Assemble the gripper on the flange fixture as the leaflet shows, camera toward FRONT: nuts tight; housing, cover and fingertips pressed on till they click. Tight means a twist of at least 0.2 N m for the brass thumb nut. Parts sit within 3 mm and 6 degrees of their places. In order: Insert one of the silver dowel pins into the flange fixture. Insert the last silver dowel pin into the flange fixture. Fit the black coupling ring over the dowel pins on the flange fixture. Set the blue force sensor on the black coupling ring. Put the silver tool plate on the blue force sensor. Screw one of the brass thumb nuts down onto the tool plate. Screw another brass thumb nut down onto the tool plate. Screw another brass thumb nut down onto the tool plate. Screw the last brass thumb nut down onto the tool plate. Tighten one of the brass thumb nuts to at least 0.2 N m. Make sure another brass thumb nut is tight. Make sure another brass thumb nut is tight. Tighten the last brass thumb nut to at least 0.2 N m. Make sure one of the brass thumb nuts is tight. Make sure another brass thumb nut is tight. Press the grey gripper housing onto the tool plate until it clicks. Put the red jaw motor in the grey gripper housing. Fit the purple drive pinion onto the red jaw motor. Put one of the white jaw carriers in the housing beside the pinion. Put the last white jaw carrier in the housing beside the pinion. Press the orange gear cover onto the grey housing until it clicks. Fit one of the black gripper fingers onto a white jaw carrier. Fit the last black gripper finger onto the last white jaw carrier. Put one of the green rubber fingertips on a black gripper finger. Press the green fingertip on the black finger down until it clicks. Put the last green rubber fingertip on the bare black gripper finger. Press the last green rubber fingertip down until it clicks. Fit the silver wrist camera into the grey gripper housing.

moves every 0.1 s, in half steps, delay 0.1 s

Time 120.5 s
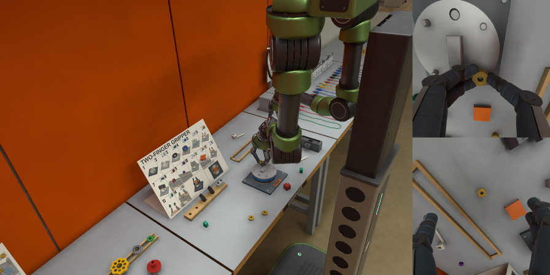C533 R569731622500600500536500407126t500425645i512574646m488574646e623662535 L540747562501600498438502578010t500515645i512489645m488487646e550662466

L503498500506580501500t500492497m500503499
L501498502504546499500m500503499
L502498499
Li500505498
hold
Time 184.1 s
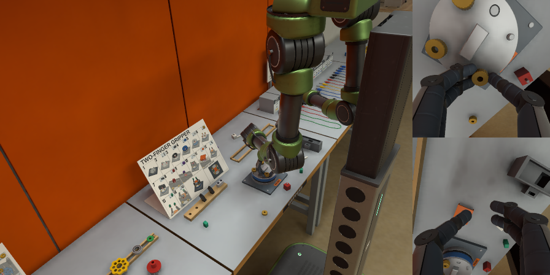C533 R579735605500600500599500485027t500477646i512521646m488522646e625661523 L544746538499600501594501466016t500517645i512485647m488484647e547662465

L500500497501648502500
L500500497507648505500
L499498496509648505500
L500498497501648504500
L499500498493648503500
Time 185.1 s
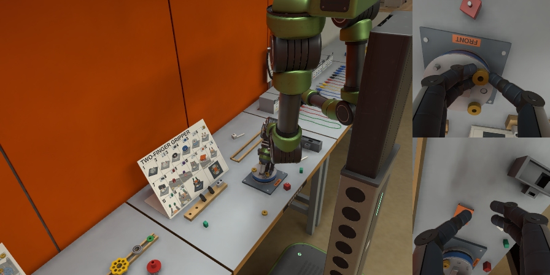C533 R579735605500600500599500485027t500477646i512521646m488522646e625661523 L544746537501600500428501430015t500518645i512485647m488485647e551662467

L499500498501650502500
L498500501501648502500
L498500501501648502500
L500500500503648500500
L500498500504642502500
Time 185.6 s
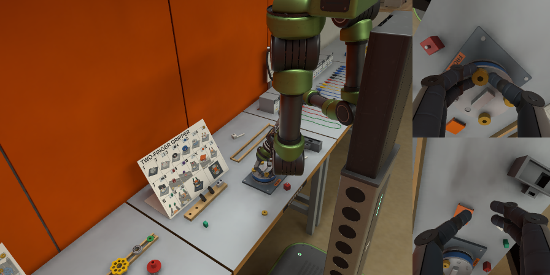C533 R579735605500600500599500485027t500477646i512521646m488522646e625661523 L544747538501600499403501524015t500517645i512485647m488485647e549663452

L500498500504604502500
L500498500504560502500
hold
hold
hold
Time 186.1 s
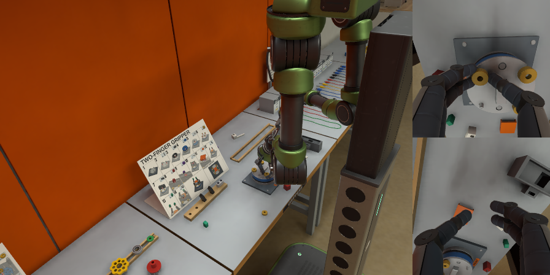C533 R579735605500600500599500485027t500477646i512521646m488522646e625661523 L544746538500600499431500572015t500517645i512485647m488484647e549662444

hold
L500494500502496499500t500496499i500503499m500503499
L500490500502486499500t500501500i500501500m500501500
L500486500500448500500t500502500i500499500m500499500
L502484499500408500500t500503500i500497500m500498500
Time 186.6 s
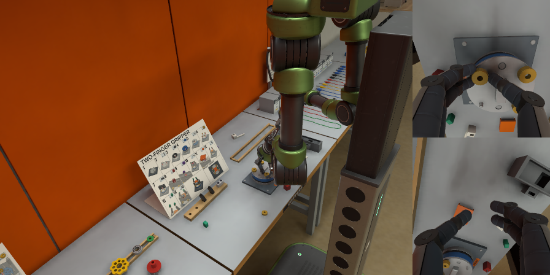C533 R579735605500600500599500485027t500477646i512521646m488522646e625661523 L544746538500600500426500567018t500519645i512484647m488483648e548662445

L502486499500374500500t500504499i500496499m500497499
L502492499501360502500t500503500
L500496497500354503500t500501500i500496500m500496500
L500498497498352501500
L500498497497352500500t500500501m500498500
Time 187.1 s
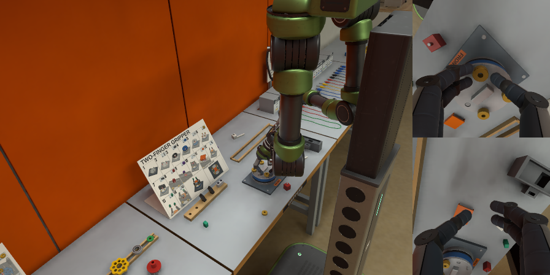C533 R579735605500600500599500485027t500477646i512521646m488522646e625661523 L544744538501600501402501482026t500522645i512479647m488479647e550663458

L502498496497352500500i500499500
L502498496502352499500
L502498493507354497500
L502498493513354494500
L502498493514354492500
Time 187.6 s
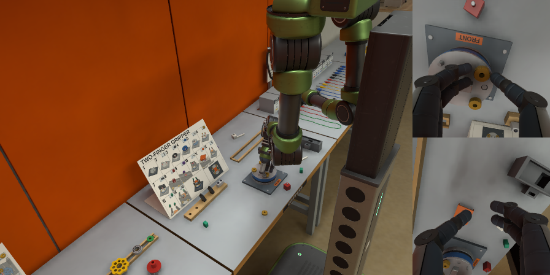C533 R579735605500600500599500485027t500477646i512521646m488522646e625661523 L544744538500600506463505407027t500522646i512478647m488478647e550662468

L502498496508354491500
L503498497498354491500
L502498499488354492500
L503498500482354491500
L501498502485354491500
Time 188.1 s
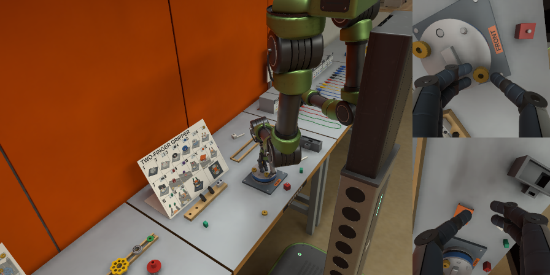C533 R579735605500600500599500485027t500477646i512521646m488522646e625661523 L544744538498600505559505419027t500522646i512478647m488478647e548662468

L503498500492354493500
L502502499496354495500
L503504497500354497500
L500510497502352499500
L500514497502360499500
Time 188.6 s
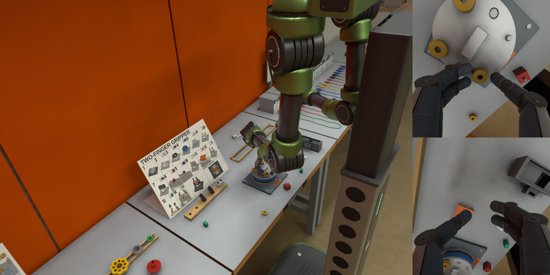C533 R579735605500600500599500485027t500477646i512521646m488522646e625661523 L545745538500600499600500506027t500522646i512478647m488478647e549663458

L502512499502398499500
L502506499502442499500
hold
hold
hold
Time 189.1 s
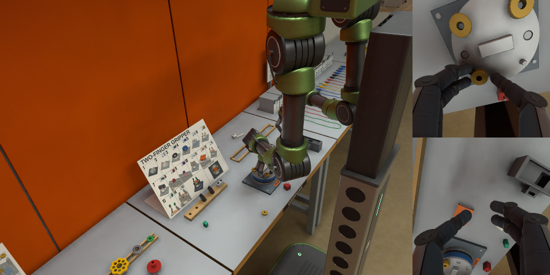C533 R579735605500600500599500485027t500477646i512521646m488522646e625661523 L545746538501600500587500549027t500522646i512478647m488478647e551663451

L500500497501500502500
hold
hold
Lt500494500i500505500m500505500
hold
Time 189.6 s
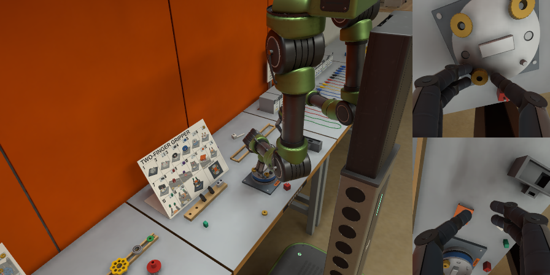C533 R579735605500600500599500485027t500477646i512521646m488522646e625661523 L545746538500600500587500549025t500521646i512479647m488479647e551663450

Lt500494500i500505500m500505500
Lt500494500i500505500m500505500
Lt500498499i500501499m500501499
Lt500495498i500504499m500504499
Lt500492496i500506497m500506497
Lt500490496i500507498m500507498
L502500499500524500500
L502500499500568500500i500507498m500507498
L500500497500608500500
